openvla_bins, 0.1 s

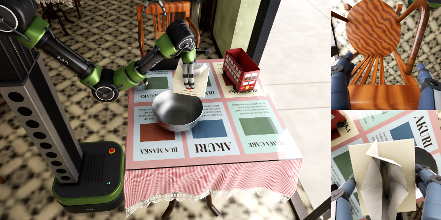R 112 -140 989, 20 71 67, -25 70 -67, 103, tips 0 -63 147, 12 57 147, -12 57 147. L -79 -670 1652, 0 69 72, -100 5 -5, 126, tips 0 75 145, 12 -74 147, -12 -74 147. Camera 813, 0 -69 -72

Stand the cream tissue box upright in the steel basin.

122 134 124 128 130 130 179 128 128 128 128 128 128 128 128 128 128 128 128 128 128 128 255 128 128 128 128 128 128 128 128 128
